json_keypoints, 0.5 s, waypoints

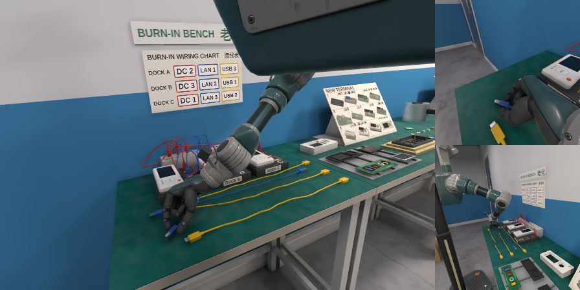R 373 24 16, -20 57 -80, 95 32 0, 9, tips 15 30 124, 16 65 125, 6 44 73, -10 40 66, -21 39 59. Base. Camera -6 211 345, 70 -64 -31, -69 -72 -7
{"arm": {"points": [396.6, -43.7, 112.2, 359.1, 19.5, 16.2, 386.8, 29.0, 16.1], "thumb": [15.2, 29.9, 123.8], "index": [15.6, 64.7, 124.6], "middle": [6.3, 43.8, 73.4], "ring": [-10.2, 40.0, 65.8], "little": [-21.4, 39.5, 59.0]}, "base": [0.0, 0.0, 0.000]}

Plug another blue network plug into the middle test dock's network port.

{"arm": {"points": [396.5, -43.6, 107.1, 363.5, 21.0, 11.0, 382.4, 27.5, 11.0], "thumb": [16.1, 40.2, 121.4], "index": [16.6, 56.0, 122.4], "middle": [6.4, 43.5, 70.7], "ring": [-10.2, 40.2, 61.8], "little": [-20.3, 38.9, 56.2]}}
